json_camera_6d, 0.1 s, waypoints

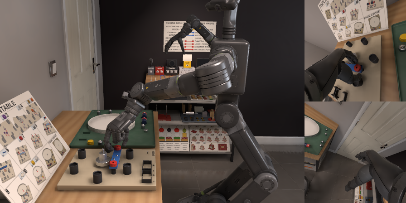R 149 -319 1690, -1 96 28, -97 -8 23, 96, tips 15 -12 123, 21 106 124, 4 106 125, -13 107 122, -28 104 102. L -135 170 1011, -1 96 29, 81 -16 56, 41, tips 14 -19 124, 24 -74 125, 6 -75 125, -10 -41 66, -22 -39 60. Base. Camera 524, 1 -96 -28
{"right": {"position": [0.149, -0.319, 1.690], "rotation": [-0.239, 0.273, -0.932, -0.971, -0.078, 0.227], "gripper": 0.096, "thumb": [0.015, -0.012, 0.123], "index": [0.021, 0.106, 0.124], "middle": [0.004, 0.106, 0.125], "ring": [-0.013, 0.107, 0.122], "little": [-0.028, 0.104, 0.102]}, "left": {"position": [-0.135, 0.170, 1.011], "rotation": [-0.581, -0.240, 0.777, 0.813, -0.155, 0.561], "gripper": 0.041, "thumb": [0.014, -0.019, 0.124], "index": [0.024, -0.074, 0.125], "middle": [0.006, -0.075, 0.125], "ring": [-0.010, -0.041, 0.066], "little": [-0.022, -0.039, 0.060]}, "base": [0.000, 0.000, 0.000]}

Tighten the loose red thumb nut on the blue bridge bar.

{"right": {"position": [0.148, -0.318, 1.690], "rotation": [-0.239, 0.273, -0.932, -0.971, -0.075, 0.228], "gripper": 0.096, "thumb": [0.015, -0.012, 0.123], "index": [0.021, 0.106, 0.124], "middle": [0.004, 0.106, 0.125], "ring": [-0.013, 0.107, 0.122], "little": [-0.028, 0.104, 0.102]}, "left": {"position": [-0.136, 0.169, 1.011], "rotation": [-0.710, -0.208, 0.673, 0.704, -0.191, 0.684], "gripper": 0.040, "thumb": [0.015, -0.019, 0.124], "index": [0.024, -0.074, 0.125], "middle": [0.006, -0.075, 0.125], "ring": [-0.010, -0.041, 0.066], "little": [-0.021, -0.039, 0.060]}, "base": [0.000, 0.000, 0.000]}
